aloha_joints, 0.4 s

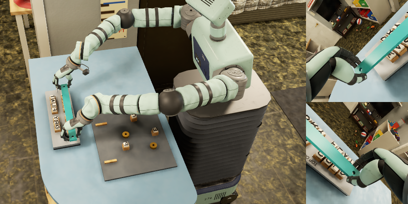R joints 91 38 -71 64 79 -73 72, 712 -119 87, -1 0 -100, 100 0 -1, 23, tips 13 20 104, 18 56 105, 3 56 105. L joints 109 45 -110 67 98 -47 67, 713 171 87, -1 0 -100, -100 1 1, 23, tips 13 -22 104, 19 -58 105, 4 -58 105. Torso joints 181. Base. Camera 764 1157 1308, -25 -65 -72, -96 28 8
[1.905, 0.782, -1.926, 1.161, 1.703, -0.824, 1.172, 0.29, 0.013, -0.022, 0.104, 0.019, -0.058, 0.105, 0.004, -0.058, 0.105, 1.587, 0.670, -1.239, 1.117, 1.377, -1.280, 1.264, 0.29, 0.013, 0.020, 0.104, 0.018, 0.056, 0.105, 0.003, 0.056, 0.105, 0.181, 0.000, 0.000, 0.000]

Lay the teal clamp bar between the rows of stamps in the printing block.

[1.852, 0.618, -1.871, 0.915, 1.768, -0.855, 1.085, 0.10, 0.016, -0.048, 0.094, 0.018, -0.041, 0.100, 0.004, -0.049, 0.102, 1.568, 0.633, -1.204, 0.915, 1.385, -1.167, 1.045, 0.10, 0.016, 0.046, 0.095, 0.017, 0.038, 0.099, 0.004, 0.047, 0.102, 0.181, 0.000, 0.000, 0.000]
